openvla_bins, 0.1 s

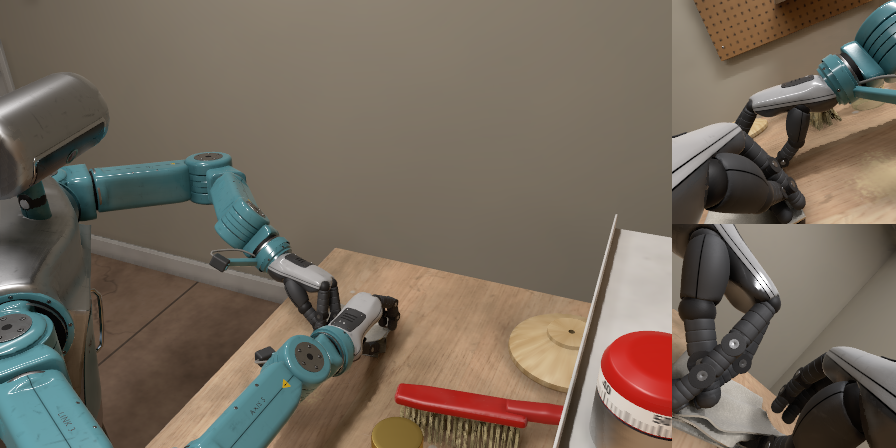R 65 166 973, 42 42 80, 44 -87 23, 23, tips 15 28 124, 21 67 125, 4 67 126. L -23 173 986, 21 98 0, -89 19 40, 0, tips 12 -60 119, 21 -43 123, 4 -41 121. Camera 642, -5 -88 -48

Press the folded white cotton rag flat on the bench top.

128 128 128 128 128 128 71 128 128 128 128 128 128 128 128 128 128 128 128 128 128 128 0 128 128 128 128 128 128 128 128 128
